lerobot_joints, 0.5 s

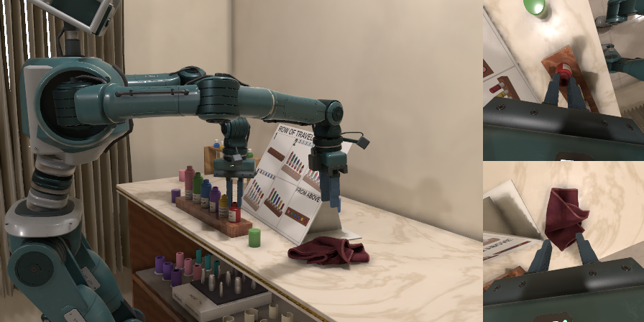R joints 95 29 -106 57 -80 77 25, 619 -246 150, 7 1 -100, 3 -100 0, 45. L joints 95 12 -112 90 96 -67 146, 437 -1 87, -1 -3 -100, -93 36 0, 15. Torso joints 411. Base. Camera 142 -1433 497, 21 96 -20, 98 -21 0
{"right_j1.pos": 94.8, "right_j2.pos": 29.1, "right_j3.pos": -106.3, "right_j4.pos": 57.3, "right_j5.pos": -80.4, "right_j6.pos": 76.6, "right_j7.pos": 25.3, "right_grip.pos": 41, "left_j1.pos": 94.7, "left_j2.pos": 11.5, "left_j3.pos": -112.5, "left_j4.pos": 90.4, "left_j5.pos": 95.9, "left_j6.pos": -67.3, "left_j7.pos": 145.6, "left_grip.pos": 14, "t1.pos": 410.6, "forward.pos": 0.0, "left.pos": 0.0, "turn_left.pos": 0.0}

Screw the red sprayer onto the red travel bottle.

{"right_j1.pos": 94.8, "right_j2.pos": 29.1, "right_j3.pos": -106.3, "right_j4.pos": 57.3, "right_j5.pos": -80.4, "right_j6.pos": 76.6, "right_j7.pos": 25.3, "right_grip.pos": 41, "left_j1.pos": 94.7, "left_j2.pos": 11.5, "left_j3.pos": -112.4, "left_j4.pos": 90.4, "left_j5.pos": 95.9, "left_j6.pos": -67.3, "left_j7.pos": 145.8, "left_grip.pos": 29, "t1.pos": 410.6, "forward.pos": 0.1, "left.pos": -0.1, "turn_left.pos": 0.0}
